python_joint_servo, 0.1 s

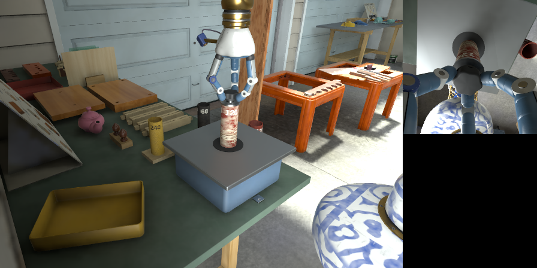R joints 6 14 24 98 -6 69 123, 472 100 140, -1 0 -100, -25 -97 0, 29, tips 0 -27 146, 15 14 146, -18 7 146. Torso joints 505. Camera 39 538 357, 69 -55 -47, -62 -78 0
arm.servo_j([0.106, 0.243, 0.410, 1.715, -0.104, 1.211, 2.155])
arm.gripper.move(0.029)
arm.move_thumb(0.000, -0.027, 0.146)
arm.move_index(0.015, 0.014, 0.146)
arm.move_middle(-0.018, 0.007, 0.146)
torso.move(0.505)

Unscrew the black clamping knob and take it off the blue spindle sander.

arm.servo_j([0.138, 0.250, 0.453, 1.708, -0.112, 1.212, 1.809])
arm.gripper.move(0.014)
arm.move_thumb(0.000, -0.005, 0.136)
arm.move_index(-0.006, -0.008, 0.129)
arm.move_middle(0.013, -0.006, 0.126)
